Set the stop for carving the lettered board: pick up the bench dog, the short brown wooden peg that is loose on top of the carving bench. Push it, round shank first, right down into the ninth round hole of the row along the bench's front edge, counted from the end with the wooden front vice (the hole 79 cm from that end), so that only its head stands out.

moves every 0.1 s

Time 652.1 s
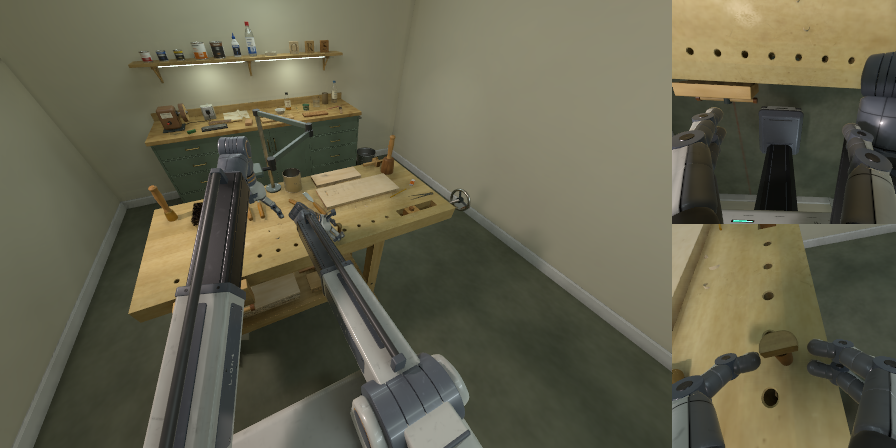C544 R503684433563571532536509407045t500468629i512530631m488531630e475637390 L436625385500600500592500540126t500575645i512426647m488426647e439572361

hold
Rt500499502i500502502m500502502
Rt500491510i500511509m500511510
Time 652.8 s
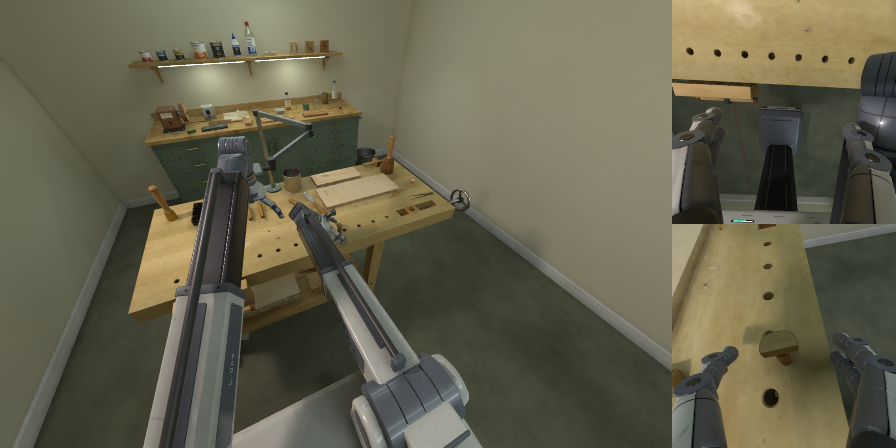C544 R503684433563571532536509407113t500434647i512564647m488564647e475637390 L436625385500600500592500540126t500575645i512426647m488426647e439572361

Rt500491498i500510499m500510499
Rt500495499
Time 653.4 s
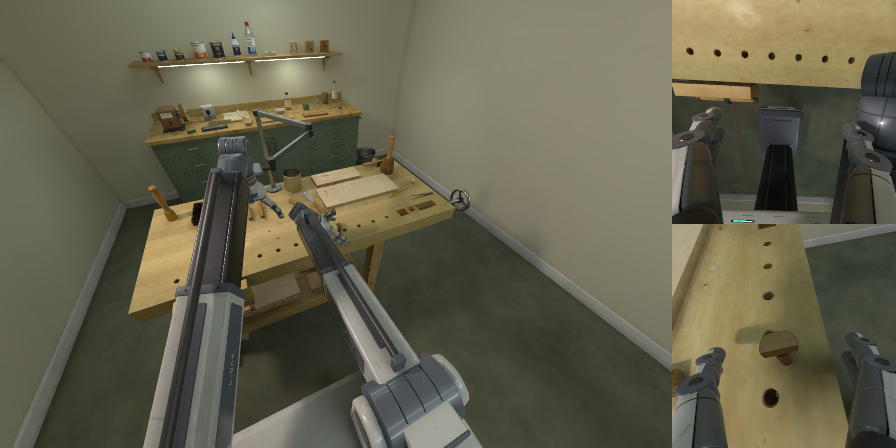C544 R503683433563571532536510407126t500425646i512574646m488573646e475636390 L436625385500600500592500540126t500575645i512426647m488426647e439572361

R503481499504504508500t500505500i500495500m500494500
R505478499504505511500t500503499
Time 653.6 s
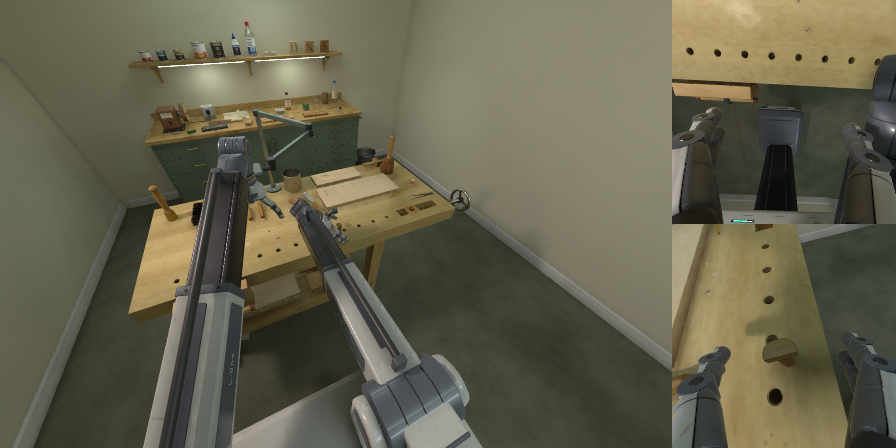C544 R504680433560573532532515407120t500431647i512569648m488568648e477632390 L436625385500600500592500540126t500575645i512426647m488426647e439572361

R506477498505507514500t500506499i500492499m500498499
R507476497505508515500t500502499i500497499m500496499
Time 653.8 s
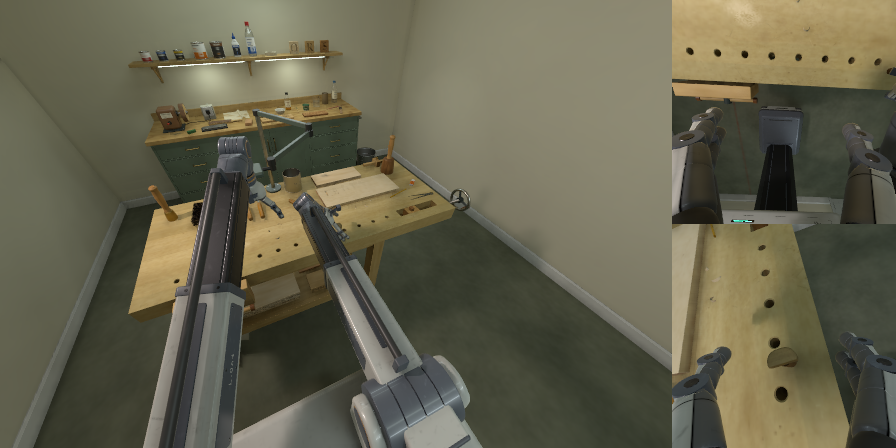C544 R505675432554578532526520406118t500432646i512567647m488567647e481626390 L436625385500600500592500540126t500575645i512426647m488426647e439572361

R507477496505509516500t500509500i500490500m500490500
R506478494504509516500t500500501i500499500m500497500
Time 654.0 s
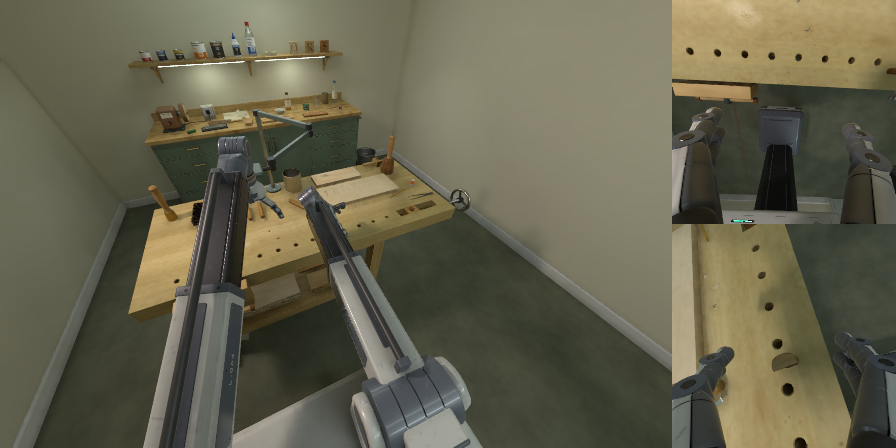C544 R506671432547583532518526405110t500435646i512563647m488562647e486620389 L436625385500600500592500540126t500575645i512426647m488426647e439572361

R506480490504510516500t500506501i500495501m500495501
R504480487503511515500t500503499i500496500m500495500
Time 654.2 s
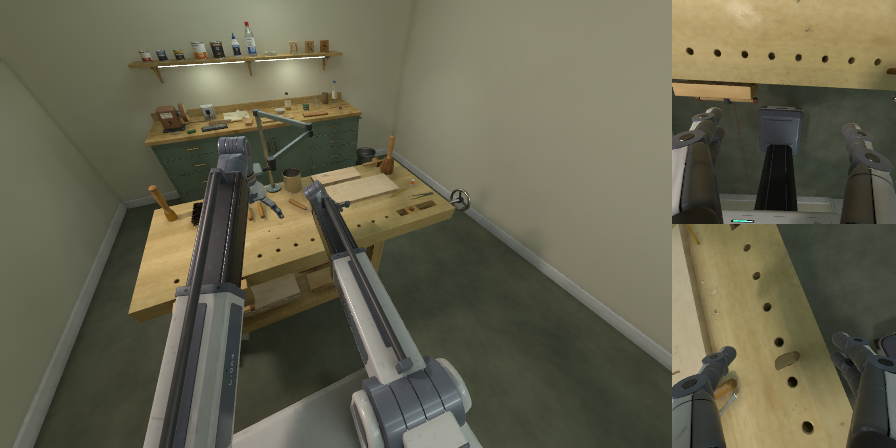C544 R507667430539587531508530405107t500437647i512561647m488561647e491614387 L436625385500600500592500540126t500575645i512426647m488426647e439572361

R502482485502512515500t500509499i500489500m500489500
R500484482502512514500t500508499i500490500m500490500
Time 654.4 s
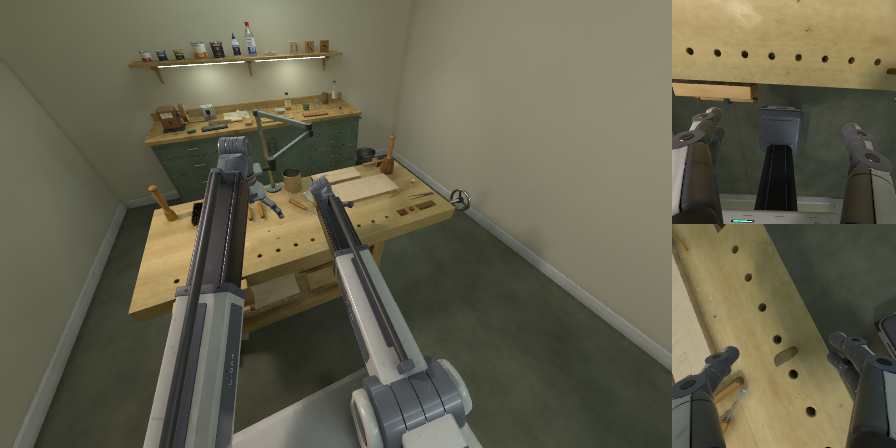C544 R507664427532590529496532405097t500442646i512556647m488555647e495610385 L436625385500600500592500540126t500575645i512426647m488426647e439572361

R499486480501513514500t500508500i500489500m500489500
R497489479500514513500t500507500i500496500m500496500
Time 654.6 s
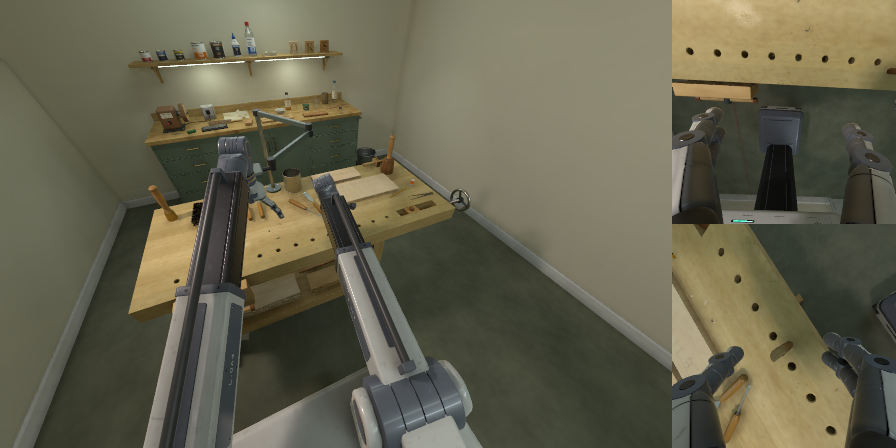C544 R507661423526593528484532407086t500447646i512550647m488549647e498606382 L436625385500600500592500540126t500575645i512426647m488426647e439572361

R496491481500515512500t500506500i500490500m500491500
R497494482500516511500t500507500i500496500m500496500
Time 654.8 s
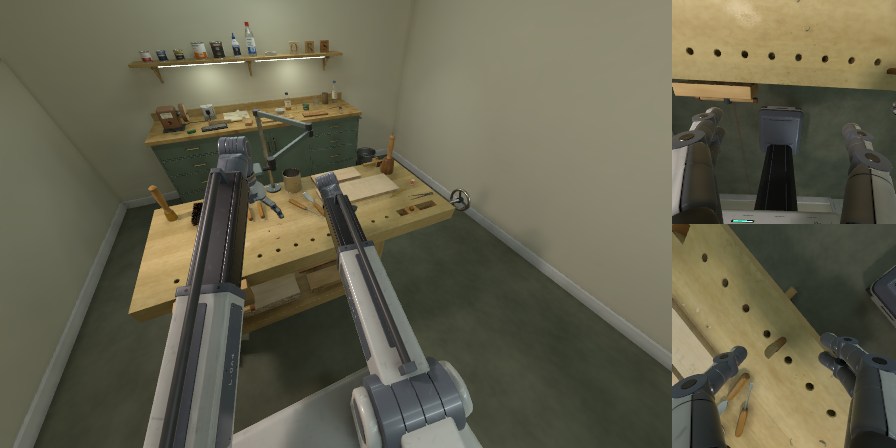C544 R506659419520595525472530409079t500450646i512547647m488546647e500604380 L436625385500600500592500540126t500575645i512426647m488426647e439572361

R498497486500516511500t500508500i500489500m500489500
R498500490499516510500t500508500i500495500m500495500
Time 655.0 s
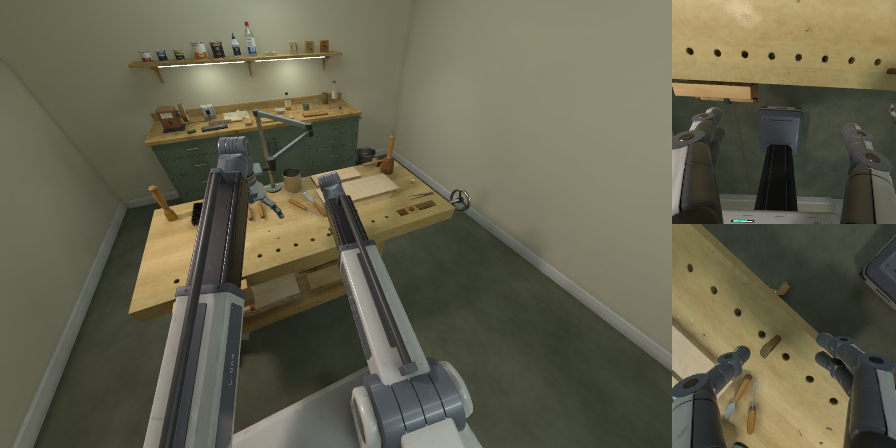C544 R505659416516596523459528413071t500455646i512542647m488542647e502603378 L436625385500600500592500540126t500575645i512426647m488426647e439572361

R499503494499516510500t500508500i500495500m500495500
R500504499500516511500t500505500i500495500m500495500
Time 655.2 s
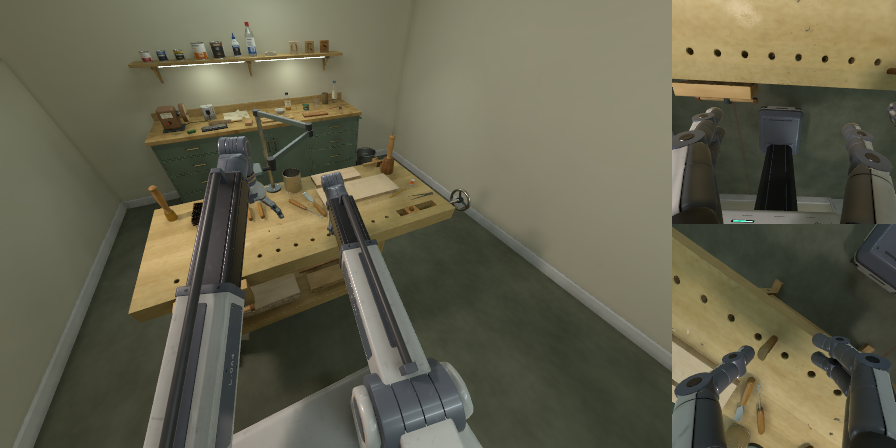C544 R505660415511597521447524418062t500459646i512539647m488538647e504603378 L436625385500600500592500540126t500575645i512426647m488426647e439572361

R502505504500516511500t500504500i500495500m500495500
R503507508500516511500t500501500i500499500m500499500
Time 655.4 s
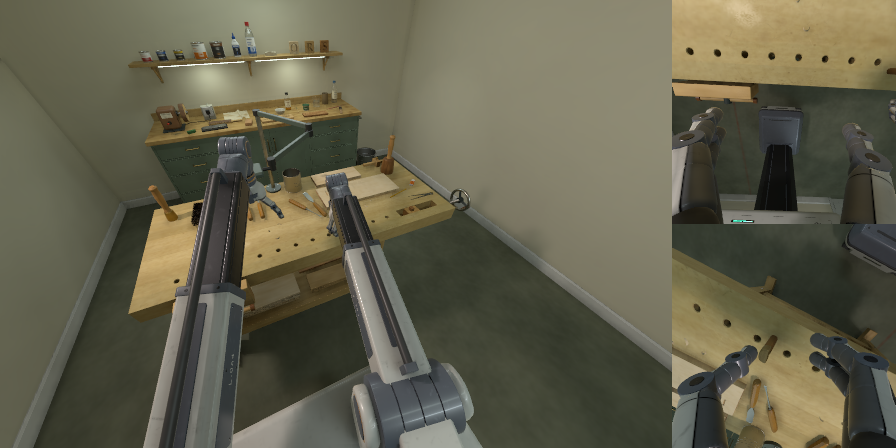C544 R505661416506598520436519425057t500462646i512536647m488535647e507604379 L436625385500600500592500540126t500575645i512426647m488426647e439572361

R503508511501515511500t500506499i500496499m500496499
R505508514502515511500t500503500i500498500m500498500
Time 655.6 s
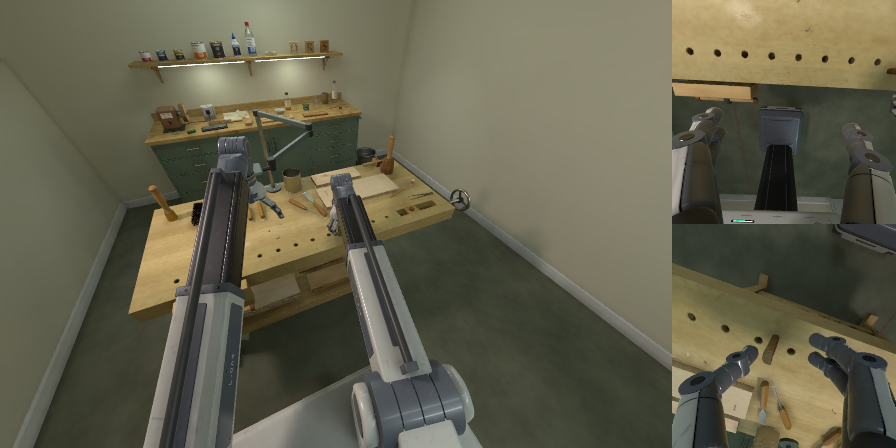C544 R505663419500598520427514433055t500463646i512535647m488535647e510605382 L436625385500600500592500540126t500575645i512426647m488426647e439572361

R505508515502514511500t500506499i500495499m500495499
R506507514501512510500t500501500i500499500m500499500
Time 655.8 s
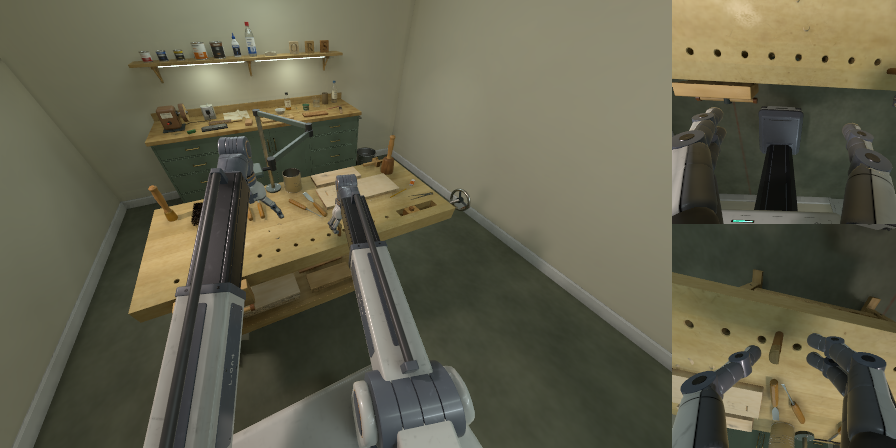C544 R506665422495598521419508441050t500466645i512533647m488533647e513607384 L436625385500600500592500540126t500575645i512426647m488426647e439572361

R505505511501509508500
R504503509501507506500i500501500m500502500
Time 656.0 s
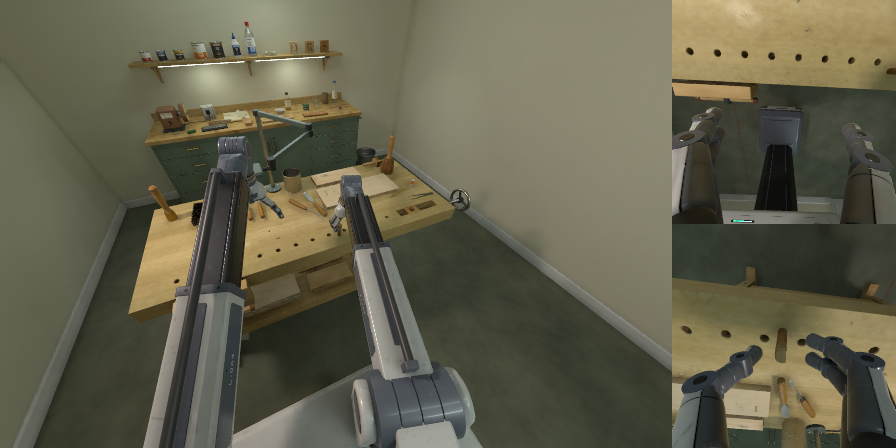C544 R507667425490597522415504447048t500467645i512532646m488532646e516609386 L436625385500600500592500540126t500575645i512426647m488426647e439572361

R501501505500505504500t500499500
Rm500501500
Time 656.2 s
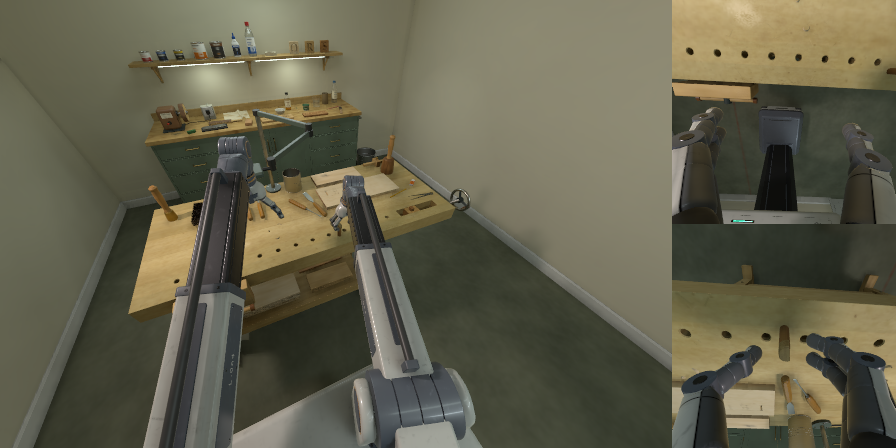C544 R508667426488597522413501451049t500467645i512532646m488533646e518609388 L436625385500600500592500540126t500575645i512426647m488426647e439572361

R500499499500501501500
hold
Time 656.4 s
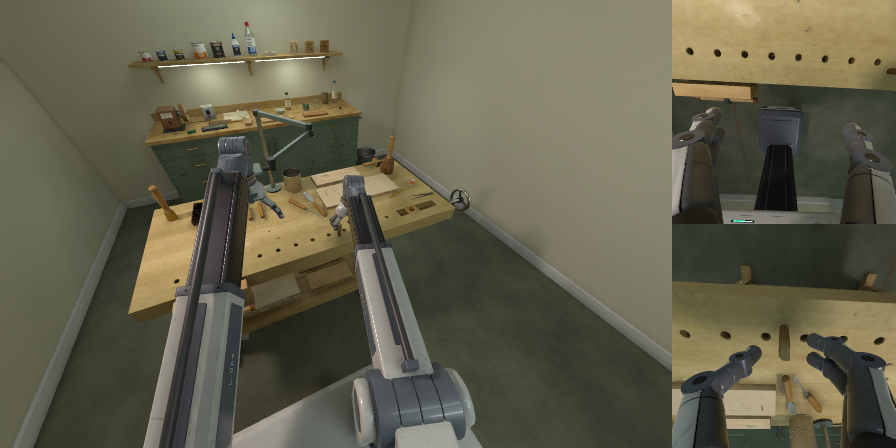C544 R507667426488597522413500451049t500466645i512533646m488533646e518609388 L436625385500600500592500540126t500575645i512426647m488426647e439572361

hold
hold
R498502503501500501500
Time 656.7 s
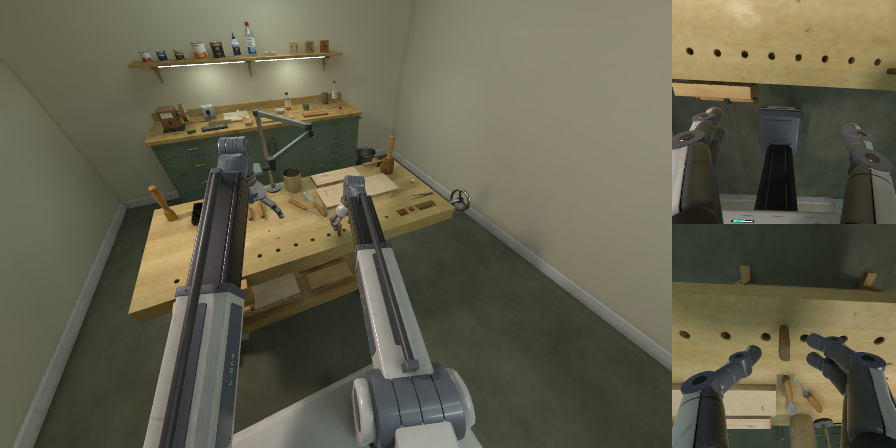C544 R508667426487597522413500451050t500466645i512533646m488533646e518609388 L436625385500600500592500540126t500575645i512426647m488426647e439572361

R495507508503500501500t500504500i500496500m500496500
R493512511503500501500i500497500m500497500
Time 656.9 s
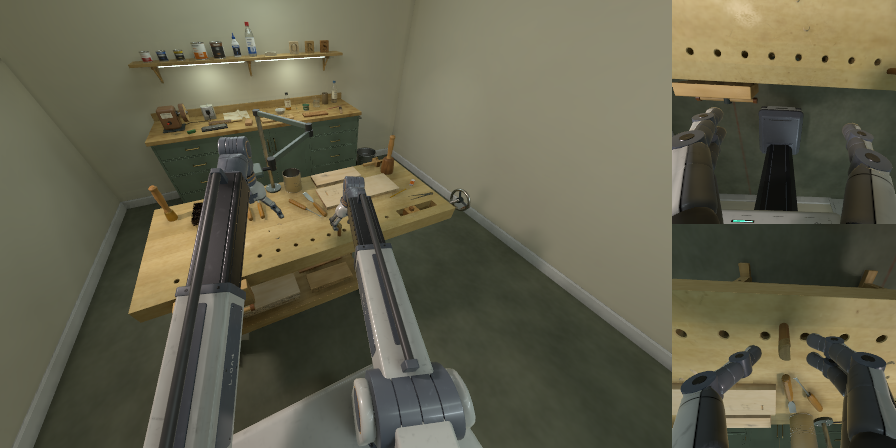C544 R507669428486596524413500451049t500467645i512532646m488533646e518611389 L436625385500600500592500540126t500575645i512426647m488426647e439572361

R493513510503500501500t500511498i500492499m500492499
R495511508502500501500t500505500i500495500m500495500
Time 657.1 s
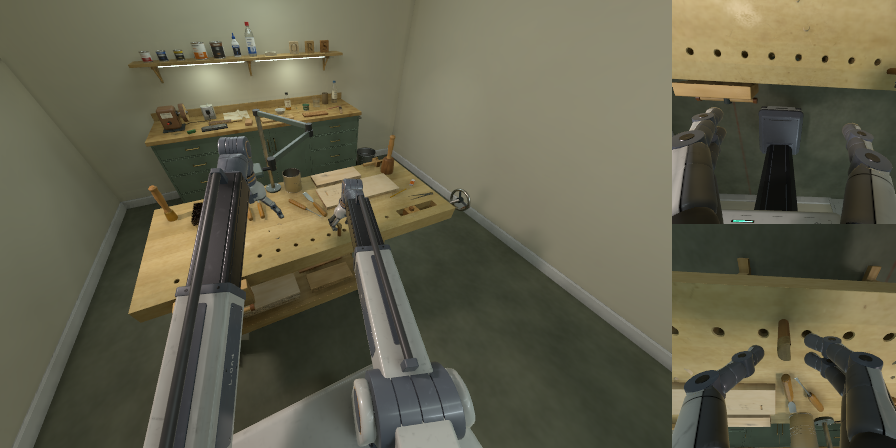C544 R505672431486596526413500451042t500471645i512529646m488530646e517614390 L436625385500600500592500540126t500575645i512426647m488426647e439572361

R496508506t500504500i500495500m500496500
R497504503501500501500t500502500i500498500m500498500
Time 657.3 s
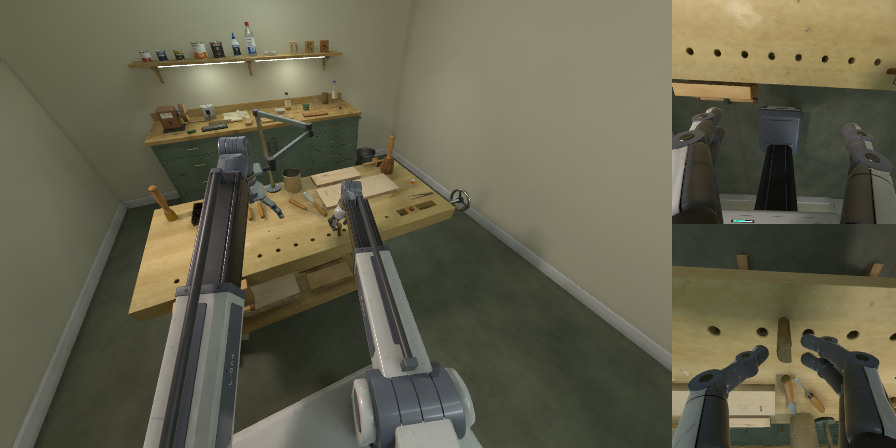C544 R504674432485595526413500451035t500474645i512526646m488526646e516616391 L436625385500600500592500540126t500575645i512426647m488426647e439572361

Rt500512497i500491498m500491498
Rt500502500i500498500m500498500
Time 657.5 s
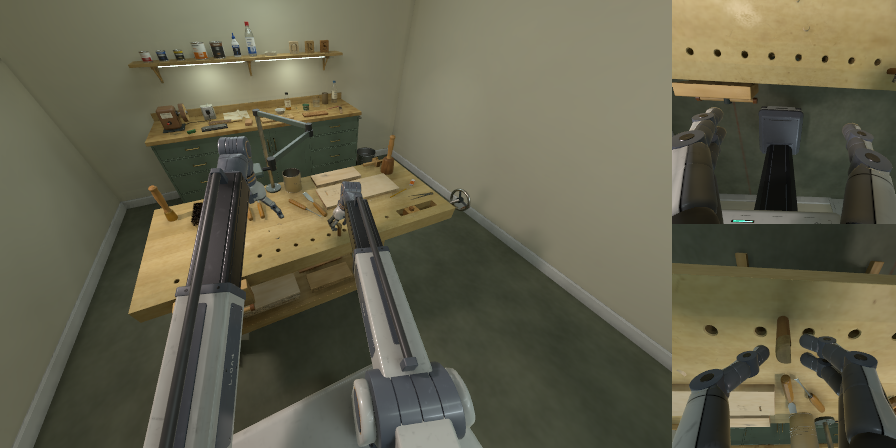C544 R504675433485595527413500451030t500477644i512524646m488524646e516616391 L436625385500600500592500540126t500575645i512426647m488426647e439572361

Rt500507499i500493499m500494499
Rt500500502i500498501m500498501
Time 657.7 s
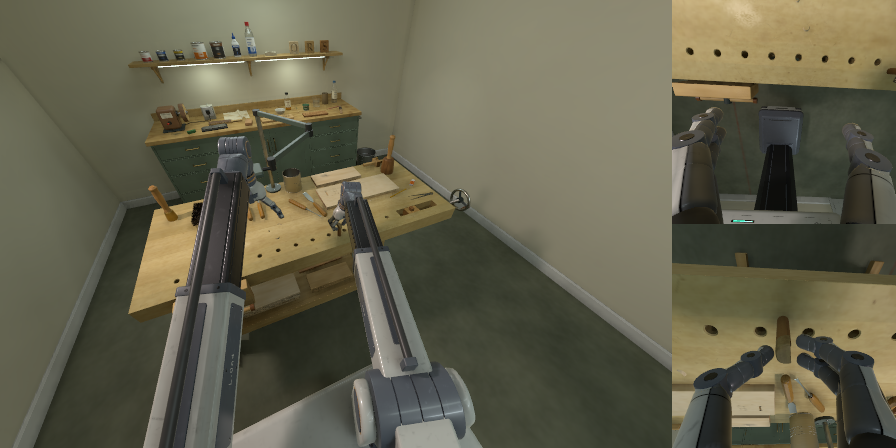C544 R504675433485595527413500451024t500480644i512521646m488522646e516616391 L436625385500600500592500540126t500575645i512426647m488426647e439572361

Ri500497501m500497501
Rt500502501i500497501m500498501
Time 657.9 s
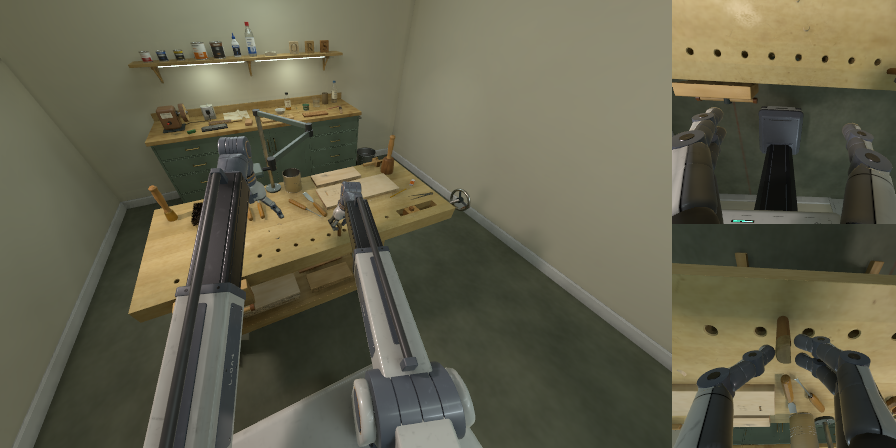C544 R504675433485595527413500451021t500481645i512519646m488520646e516616391 L436625385500600500592500540126t500575645i512426647m488426647e439572361

Rt500503501i500496501m500496501
Rt500504500i500495500m500496500
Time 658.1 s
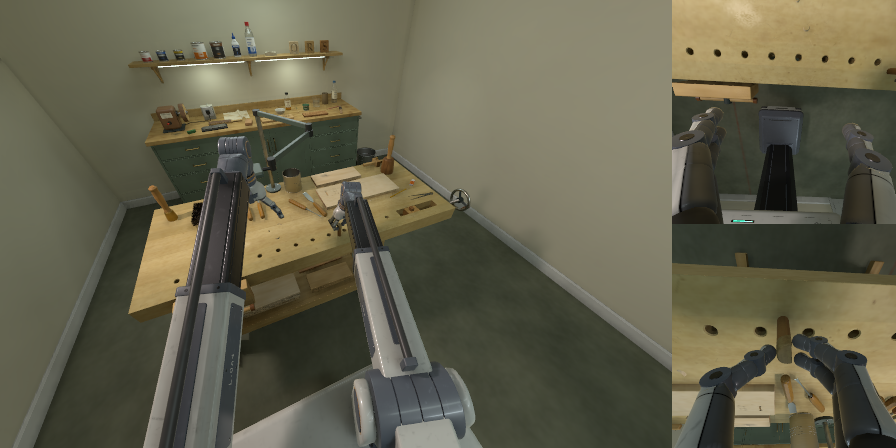C544 R504675433485595527413500451017t500483645i512517647m488518647e516616391 L436625385500600500592500540126t500575645i512426647m488426647e439572361

Rt500504500i500495500m500495500
Rt500505500i500494500m500495500
Rt500503499i500498499m500498499
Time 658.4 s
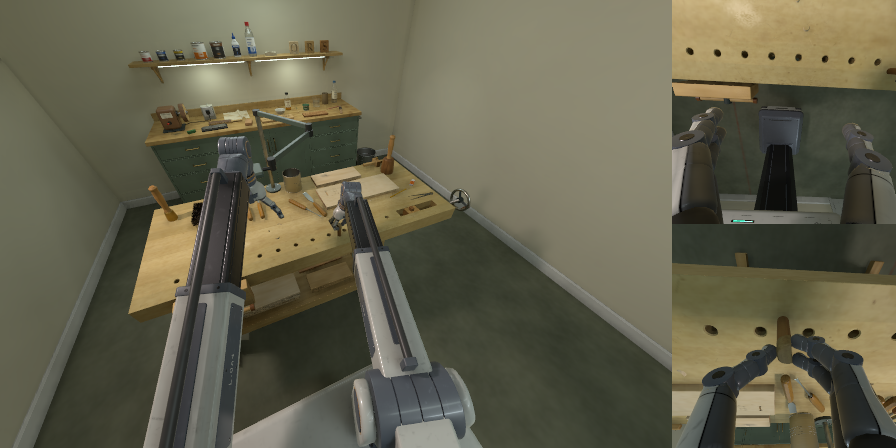C544 R504675433485595527413500451014t500484646i512514647m488516647e516616391 L436625385500600500592500540126t500575645i512426647m488426647e439572361

Rt500512495i500491496m500491497
Rt500522489i500484492m500484493
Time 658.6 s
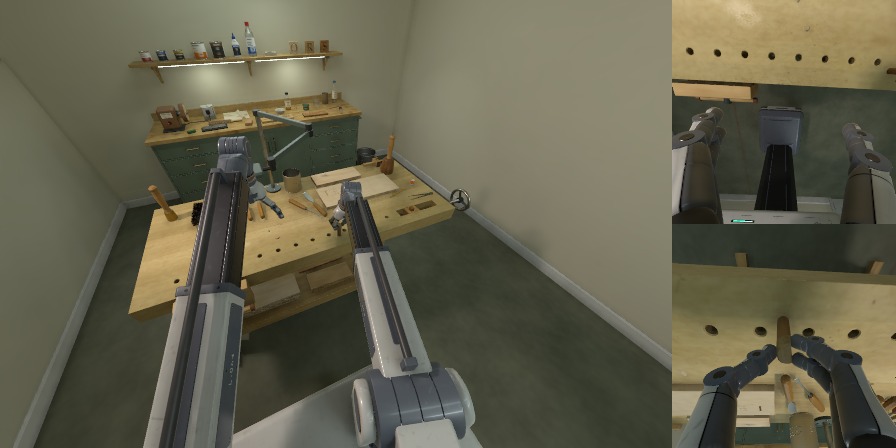C544 R504675433485595527413500451013t500485646i512514647m488515647e516616391 L436625385500600500592500540126t500575645i512426647m488426647e439572361

Rt500526486i500480490m500480491
Rt500524486i500480491
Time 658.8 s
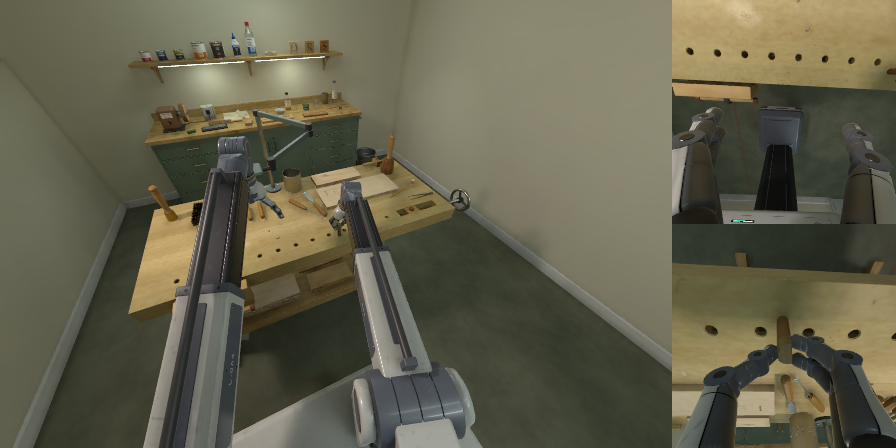C544 R504675433485595527413500451011t500486645i512514646m488515646e516616391 L436625385500600500592500540126t500575645i512426647m488426647e439572361

R500497498t500525487i500479491m500480491
R499491498502501501500
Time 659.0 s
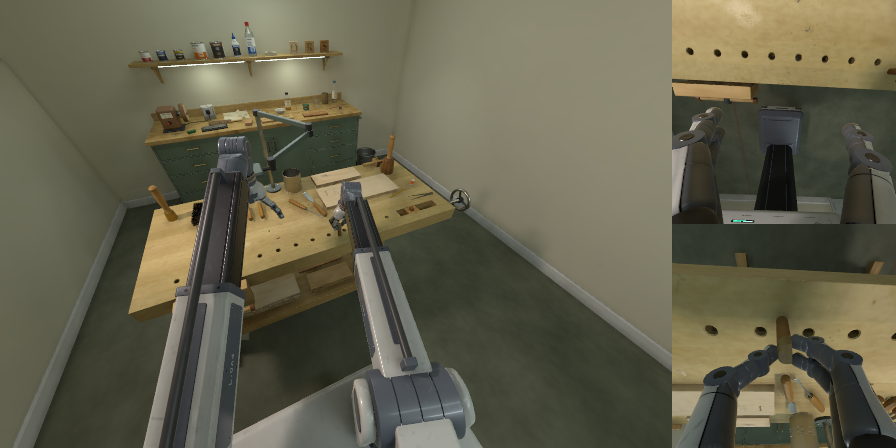C544 R504675433485595527413500451010t500487645i512514646m488515646e516616391 L436625385500600500592500540126t500575645i512426647m488426647e439572361

R498484498504501501500t500524487
R495476496506501503500
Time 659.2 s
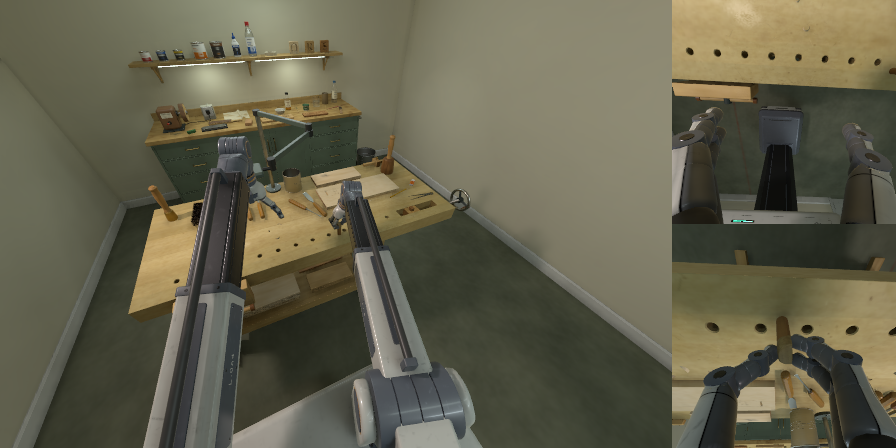C544 R504672432484594529412500452010t500487645i512514646m488515646e516615389 L436625385500600500592500540126t500575645i512426647m488426647e439572361

R491469495508502504500
R488464494511503505500
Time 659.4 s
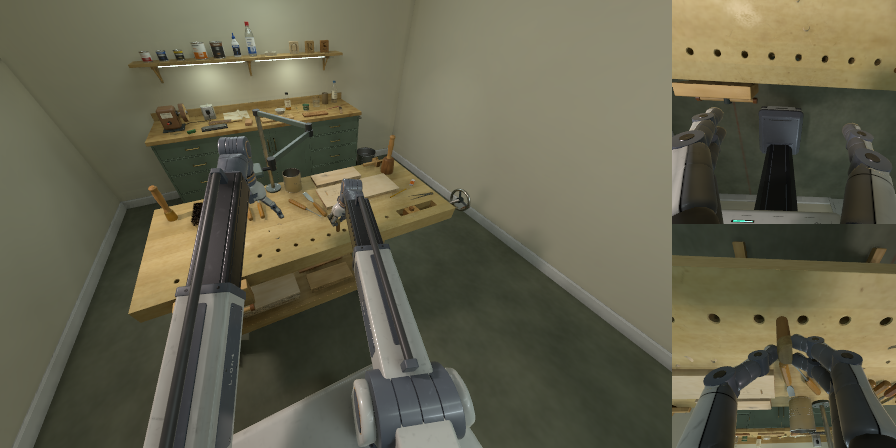C544 R502666432482592535412500453010t500487645i512514646m488515646e516611386 L436625385500600500592500540126t500575645i512426647m488426647e439572361

R486466494512504506500
R485487494513504507500
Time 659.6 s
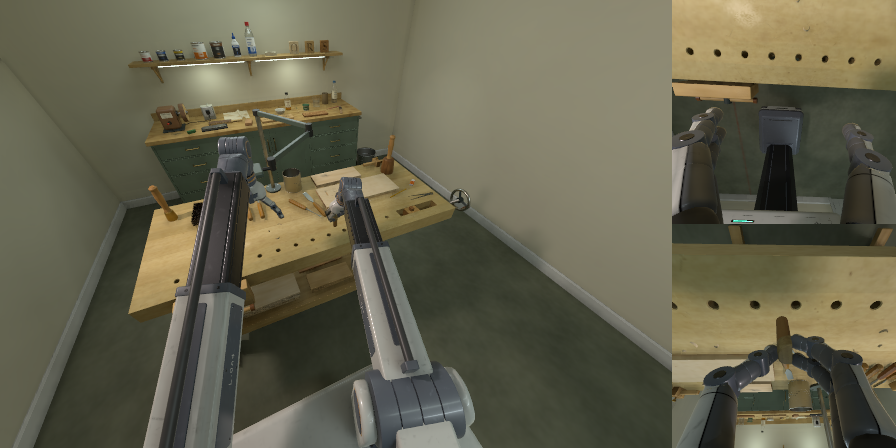C544 R499659431479588543410501456010t500487645i512514646m488515646e515607380 L436625385500600500592500540126t500575645i512426647m488426647e439572361

R485510495513503507500
R489526496510502505500
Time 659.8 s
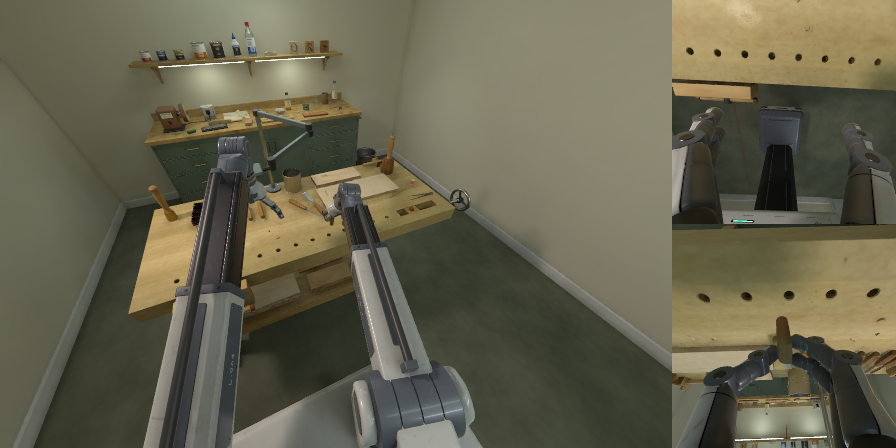C544 R496660431476582551409500458010t500487645i512514646m488515646e514611374 L436625385500600500592500540126t500575645i512426647m488426647e439572361

R493529496506502504500
R496525496504502503500
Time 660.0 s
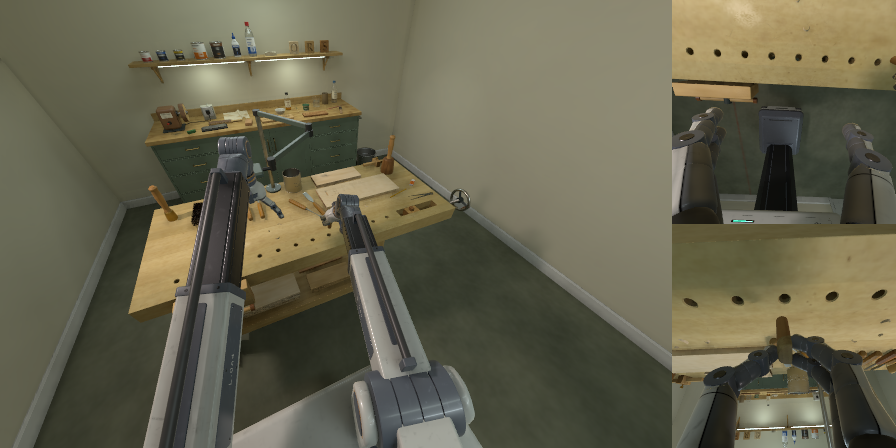C544 R494667430475579555409499459010t500487645i512514646m488515646e514618371 L436625385500600500592500540126t500575645i512426647m488426647e439572361

R498519497504501502500
R500510498
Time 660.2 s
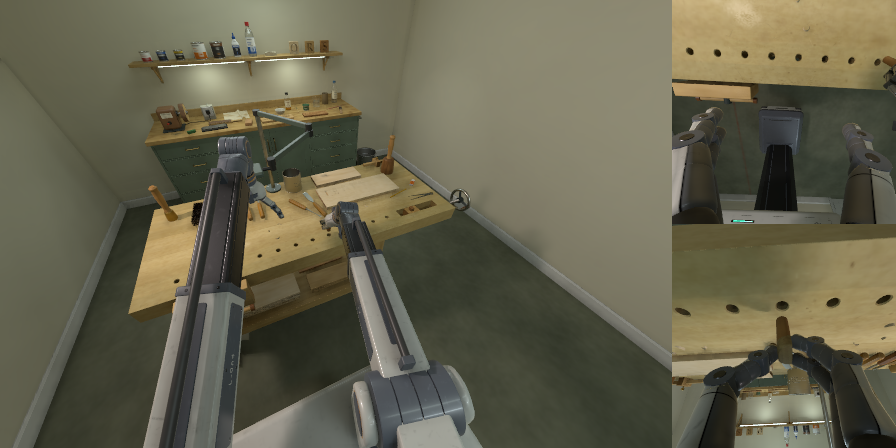C544 R493671430474577558408499460010t500487645i512514646m488515646e513622369 L436625385500600500592500540126t500575645i512426647m488426647e439572361

hold
hold
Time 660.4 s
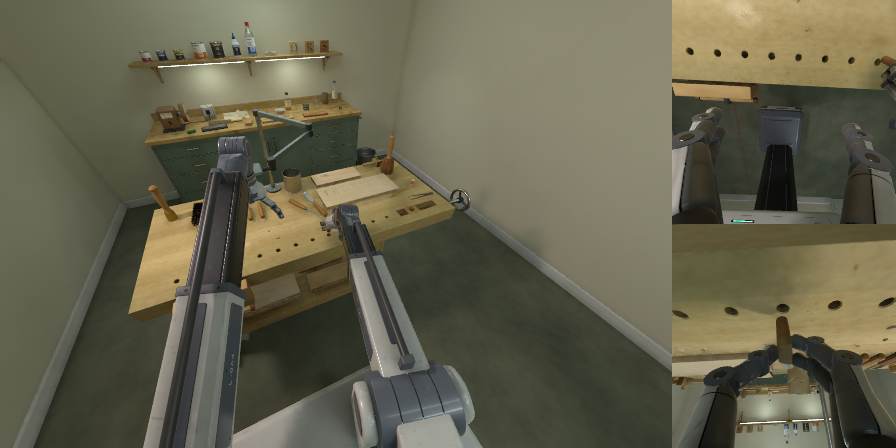C544 R493672430474577558408499460010t500487645i512514646m488515646e514623369 L436625385500600500592500540126t500575645i512426647m488426647e439572361

R500499498
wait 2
R500498499
hold
R500499499
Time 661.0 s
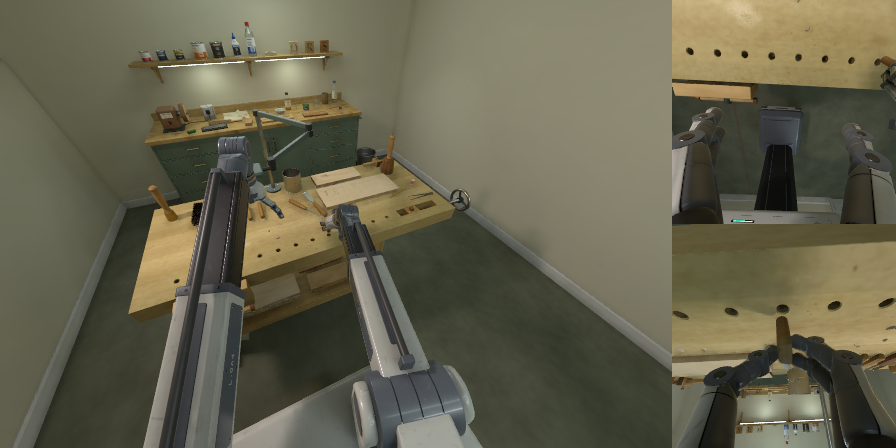C544 R493672430474577558408499460010t500487645i512514646m488515646e514623369 L436625385500600500592500540126t500575645i512426647m488426647e439572361

R501504498500499502500
R502508498499498504500
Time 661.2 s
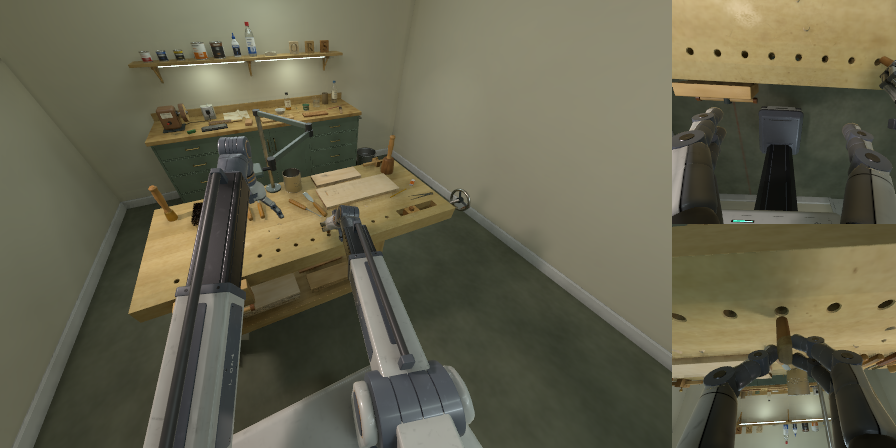C544 R494674429472577558409497459010t500487645i512514646m488515646e514624369 L436625385500600500592500540126t500575645i512426647m488426647e439572361

R502508498499499504500
R501505497
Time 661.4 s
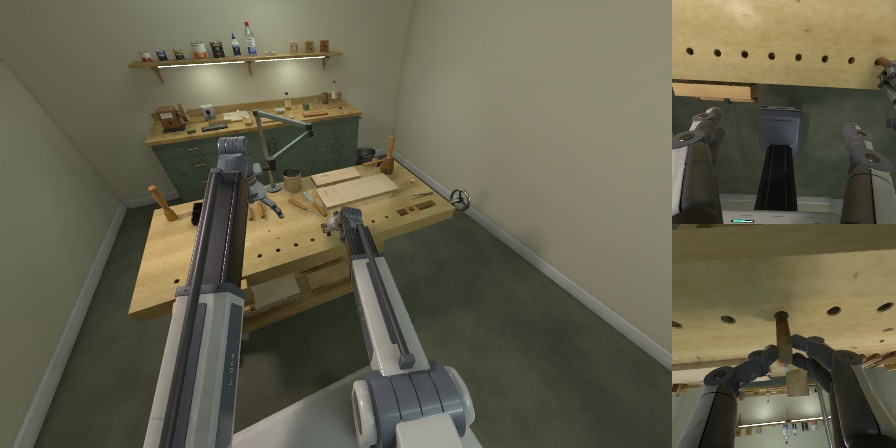C544 R494676429470576557409494459010t500487645i512514646m488515646e516626369 L436625385500600500592500540126t500575645i512426647m488426647e439572361

R501503497
R501501497
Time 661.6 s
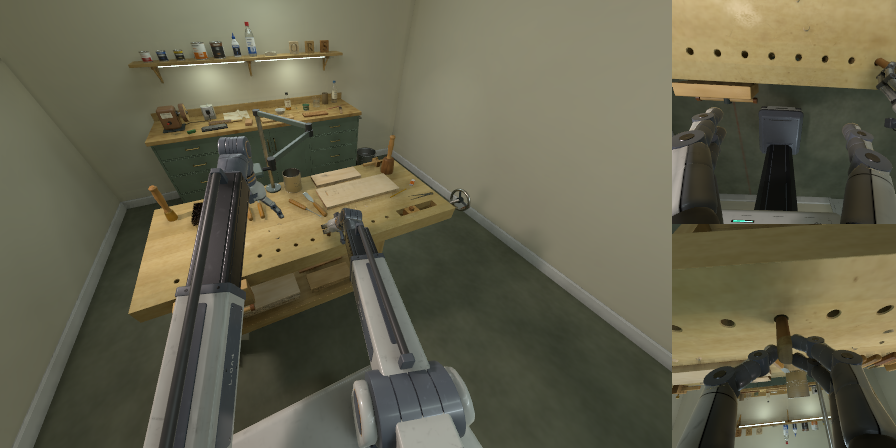C544 R494676429470576557409494459010t500487645i512514646m488515646e516627369 L436625385500600500592500540126t500575645i512426647m488426647e439572361

R500499498497500498500
R500497498493500497500
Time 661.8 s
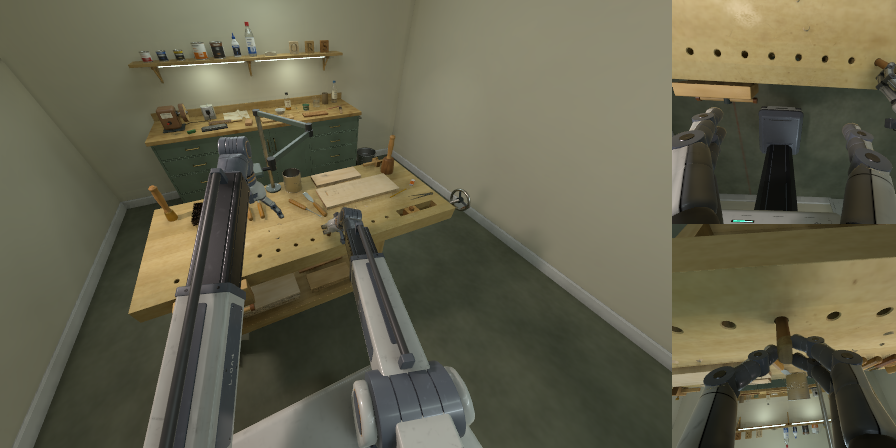C544 R494676428471578555409495459010t500487645i512514647m488515646e516627369 L436625385500600500592500540126t500575645i512426647m488426647e439572361

R499497501490500496500
R498498503489500495500
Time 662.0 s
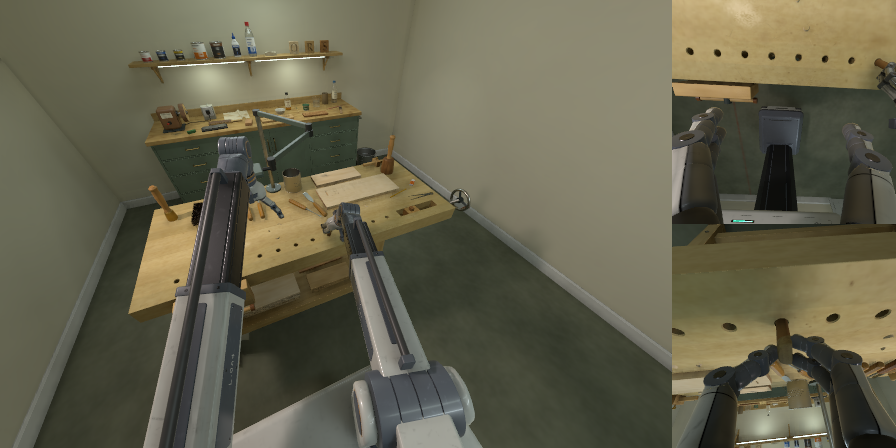C544 R494676429473583549409494459010t500487645i512514647m488515646e515624373 L436625385500600500592500540126t500575645i512426647m488426647e439572361

R497498506489500495500
R496499507489500495500
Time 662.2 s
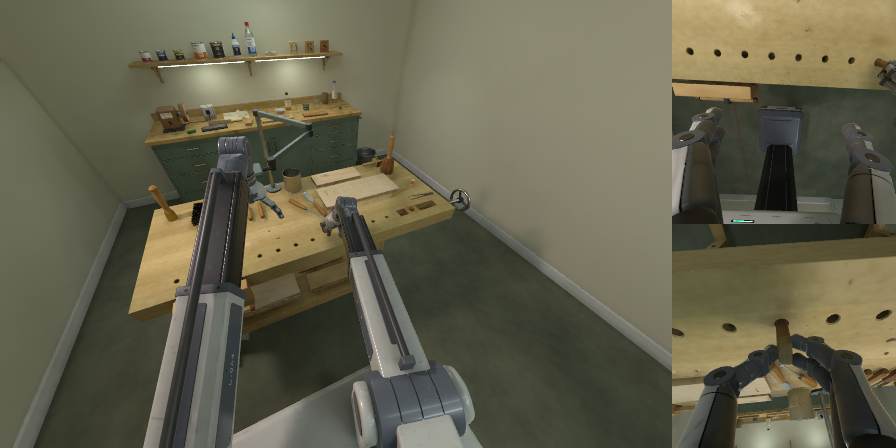C544 R493676430476587542409495460010t500487645i512514647m488515646e513622378 L436625385500600500592500540126t500575645i512426647m488426647e439572361

R496500508489500495500
R495501508489500496500
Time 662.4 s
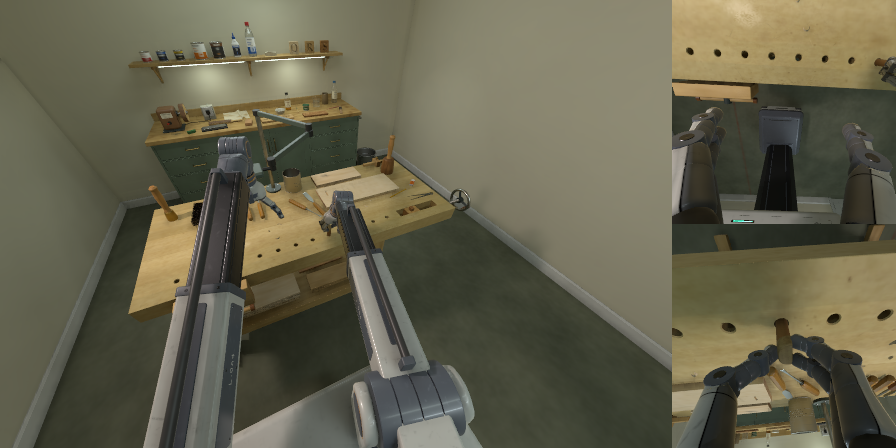C544 R493677432479591535408495460010t500487645i512514647m488515646e510620384 L436625385500600500592500540126t500575645i512426647m488426647e439572361

R497501505493500497500
hold
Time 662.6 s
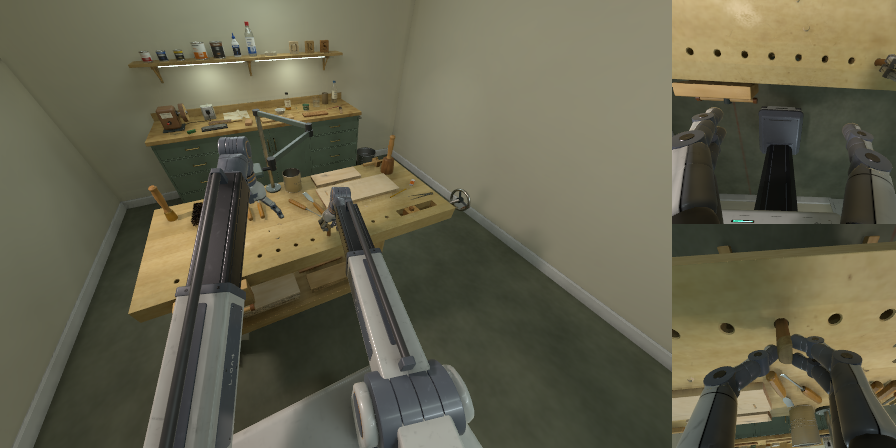C544 R492677433481593531408495461010t500487645i512514647m488515646e508620389 L436625385500600500592500540126t500575645i512426647m488426647e439572361

hold
R500498499
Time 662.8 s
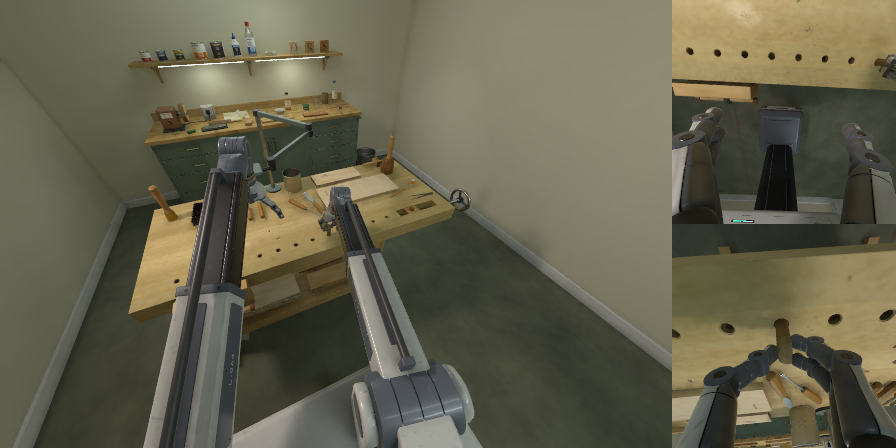C544 R492677433481593531408495460010t500487645i512514647m488515646e508619389 L436625385500600500592500540126t500575645i512426647m488426647e439572361

R500499500500500500500
R499502501498500499500
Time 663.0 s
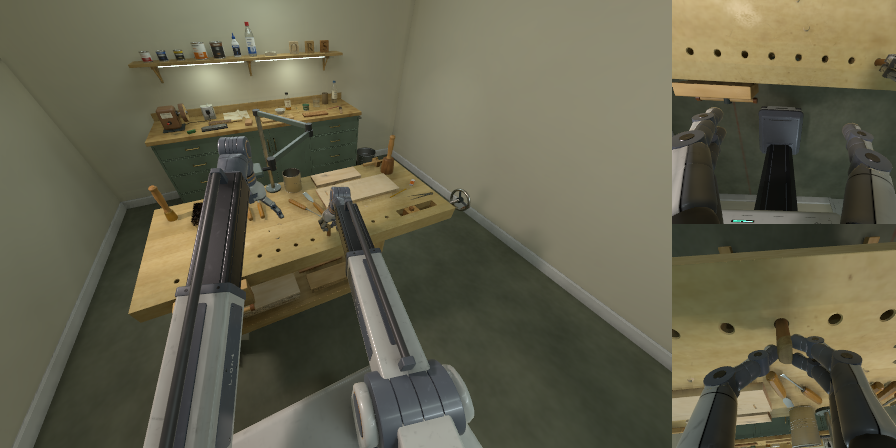C544 R492677433481593531408495461010t500487645i512514647m488515646e508620389 L436625385500600500592500540126t500575645i512426647m488426647e439572361

R498505503496500499500
R498508502496500499500
